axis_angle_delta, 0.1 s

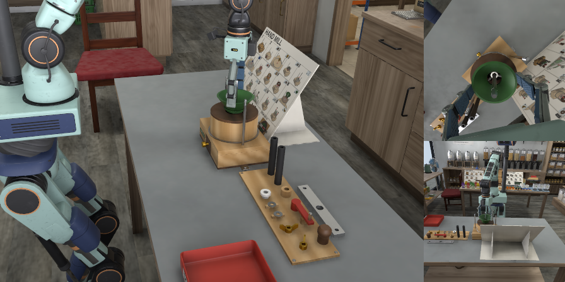R 547 -67 982, 0 0 -100, 49 87 0, 108. Base. Camera 146 -1240 1521, 24 84 -49, 97 -26 2

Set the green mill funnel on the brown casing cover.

position: 0.0 0.0 -0.2; gripper: 9.8
base: 0.0 0.0 0.0
